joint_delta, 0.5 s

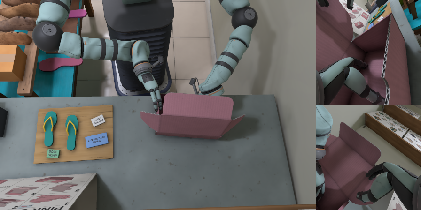R joints 90 39 -95 110 26 -99 143, 574 -15 170, 73 11 -68, 68 5 74, 44, tips 13 11 104, 18 67 105, 3 68 105. L joints 71 41 -71 70 103 -48 -7, 601 94 12, 2 -1 -100, -56 83 -2, 81, tips 13 11 103, 18 -89 104, 3 -93 104. Torso joints 263. Base. Camera 857 -95 981, -33 10 -94, 18 98 4

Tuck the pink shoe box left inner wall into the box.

R529448454331406634500499t500499500i500500500 L502492495487506488499493t501495501i500500500m500511503 T499 B500500500
